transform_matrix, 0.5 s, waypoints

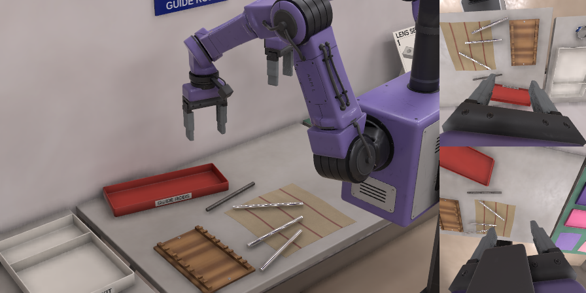R 529 -91 1144, 0 -1 -100, 21 -98 1, 74. L 466 256 1119, 0 0 -100, 34 94 0, 72. Base. Camera -582 1209 1815, 64 -61 -46, -70 -72 -2
right matrix: 0.978 0.210 -0.001 0.529 0.210 -0.978 -0.006 -0.091 -0.002 0.006 -1.000 1.144; gripper: 0.074
left matrix: -0.939 0.344 0.000 0.466 0.344 0.939 0.002 0.256 0.000 0.002 -1.000 1.119; gripper: 0.072
base: 0.000 0.000 0.000

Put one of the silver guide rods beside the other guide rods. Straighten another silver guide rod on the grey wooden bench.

right matrix: 0.917 0.400 -0.001 0.502 0.400 -0.917 0.000 -0.035 -0.001 0.000 -1.000 1.073; gripper: 0.065
left matrix: -0.784 0.621 0.002 0.417 0.621 0.784 0.003 0.233 0.001 0.004 -1.000 1.038; gripper: 0.063
